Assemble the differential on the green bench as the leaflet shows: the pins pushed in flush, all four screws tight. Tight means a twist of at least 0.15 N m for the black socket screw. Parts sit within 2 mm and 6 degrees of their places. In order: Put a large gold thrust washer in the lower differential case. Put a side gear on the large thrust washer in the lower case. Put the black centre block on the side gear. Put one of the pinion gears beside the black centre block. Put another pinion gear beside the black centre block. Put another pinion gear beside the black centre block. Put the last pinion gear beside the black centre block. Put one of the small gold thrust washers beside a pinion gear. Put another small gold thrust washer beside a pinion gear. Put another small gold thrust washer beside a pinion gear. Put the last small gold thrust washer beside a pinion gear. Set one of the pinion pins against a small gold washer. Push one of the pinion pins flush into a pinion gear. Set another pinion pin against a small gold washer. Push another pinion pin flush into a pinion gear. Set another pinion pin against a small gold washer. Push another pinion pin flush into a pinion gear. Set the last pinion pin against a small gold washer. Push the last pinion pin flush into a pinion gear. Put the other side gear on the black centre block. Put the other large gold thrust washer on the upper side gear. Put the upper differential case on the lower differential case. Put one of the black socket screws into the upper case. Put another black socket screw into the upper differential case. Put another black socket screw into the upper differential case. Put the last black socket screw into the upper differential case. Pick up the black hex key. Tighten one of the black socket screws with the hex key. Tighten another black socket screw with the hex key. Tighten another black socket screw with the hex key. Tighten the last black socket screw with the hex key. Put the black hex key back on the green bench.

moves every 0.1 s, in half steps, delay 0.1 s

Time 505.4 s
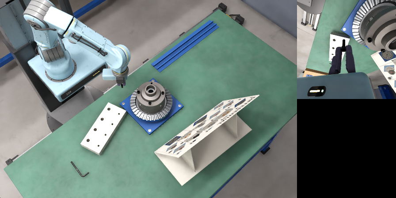C560 R459820452499600500600501498012e389732472

R568482527
R566486529500504500500
R564490525500504500500
R561498514
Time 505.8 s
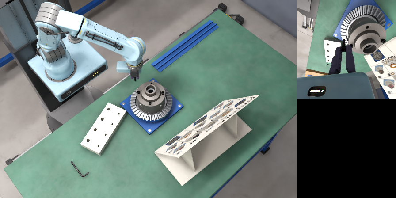C560 R474817458499600500600501494012e399736470

R560504506
R552508500
R542508499
R530510498
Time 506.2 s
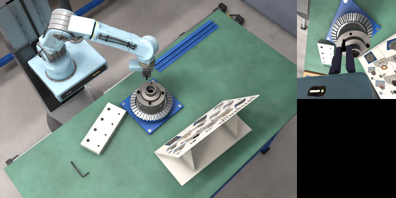C560 R484818458499600500600501494012e407740467

R522512498
R514516497
R506520498
R500520500
